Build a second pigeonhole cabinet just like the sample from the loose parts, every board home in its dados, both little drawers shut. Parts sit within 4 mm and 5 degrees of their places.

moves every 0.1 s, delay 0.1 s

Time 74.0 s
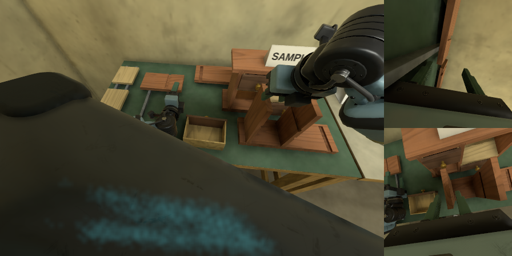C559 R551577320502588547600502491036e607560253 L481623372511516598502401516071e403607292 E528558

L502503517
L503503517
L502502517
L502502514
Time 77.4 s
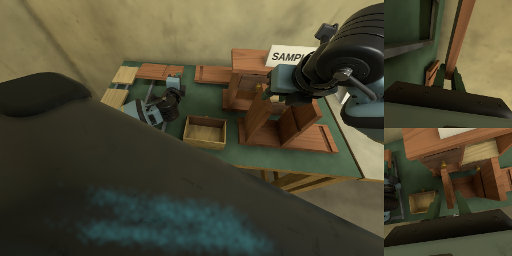C559 R552576320499588547600504493039e608560252 L482613384514516598503401515016e405604299 E528558

R524462512497485516500 L508491491506515507500
R526458512497484519500 L508489491507516508500
R525458509499483520505 L508490491508516508500
R519466501502482521500 L508491490507516507500
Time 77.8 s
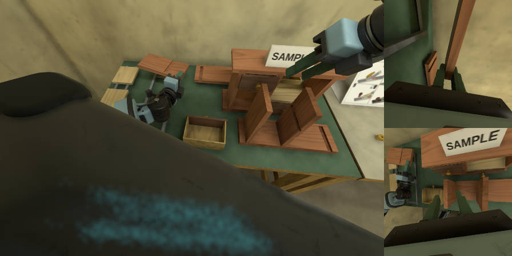C559 R562560325470587539595527513039e612555249 L486609381533509594515401505016e397597301 E528558

R511474490505482521503 L508491489507516507500
R499483476510483517500 L508491488508516507500
R490488466515483513503 L507491488508516507500
R490491467518481509500 L507491487508516507500
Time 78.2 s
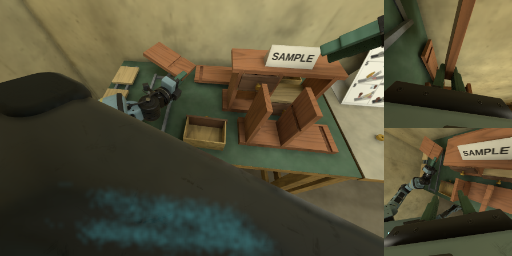C559 R566547321437570533577551539047e615558245 L489605376554505584524404490016e389591301 E528558

R493493474518478506500 L507491487508516507500
R490500481516477503500 L507492487508515507500
R485507484514476501500 L506491487508515507500
R484509488510480500500 L506491485509516507500e492493496
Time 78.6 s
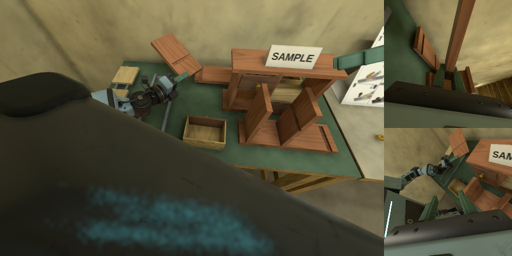C559 R563545309421555527555543572050e616567239 L492602371573503569530408473016e384585301 E528558

R487506492507486501500 L506492483509516506500e494501492
R492503495503493500500 L505494484507513505500e498513486
L504495486505511504500e506531476
R500499500500499500500 L503494488506509504500e512539471
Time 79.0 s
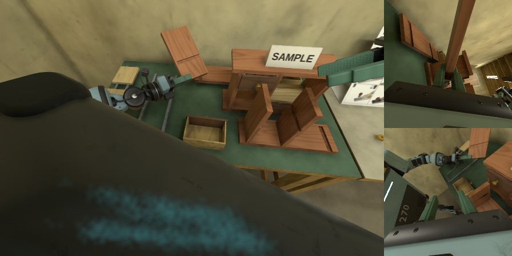C559 R557548305416553515537534586050e614571241 L495599364586504551530415456016e382585298 E528558

L502496486507510505500e513533476
R500501500500500500500 L505493482508514505500e510520486
L506491479509516505500
L507491477509516505500
